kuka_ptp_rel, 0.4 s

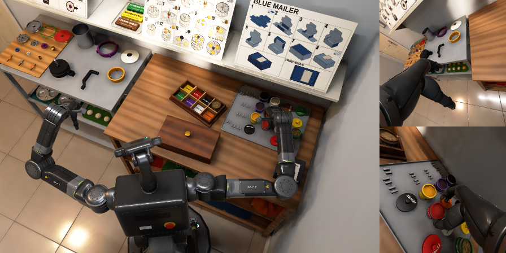R joints 93 102 -68 94 95 -63 -3, 432 -602 67, 0 0 -100, 100 -9 0, 61, tips 15 9 124, 24 85 125, 7 84 125, -10 40 66, -22 39 60. L joints 98 58 -30 110 75 -116 37, 480 327 229, 0 0 -100, -100 0 0, 96, tips 15 12 123, 21 -106 124, 4 -106 125, -13 -107 122, -28 -104 102. Torso joints 128. Base. Camera -338 -150 1471, 49 -3 -87, -11 -99 -3

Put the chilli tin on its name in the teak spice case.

R: PTP_REL {A1 -1.36, A2 0.54, A3 -2.16, A4 0.84, A5 -0.19, A6 3.44, A7 0.72}
